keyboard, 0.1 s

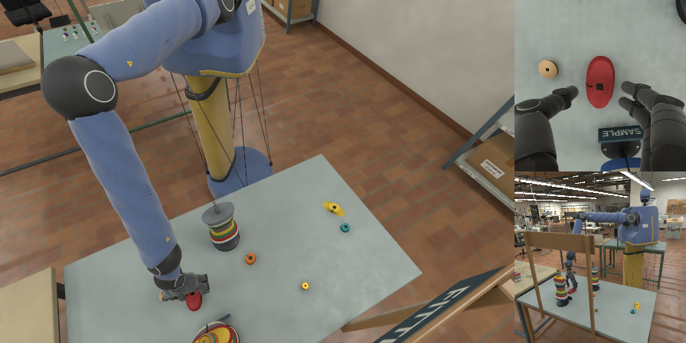R -261 1018 171, 0 100 1, 95 -1 30, 72, tips 0 -50 176, 15 44 178, -15 44 178. Base. Camera 1076, -1 82 57, 100 1 0

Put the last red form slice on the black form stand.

> f1 z3 thumb 0 -3 1 index 0 4 0 middle 0 4 0
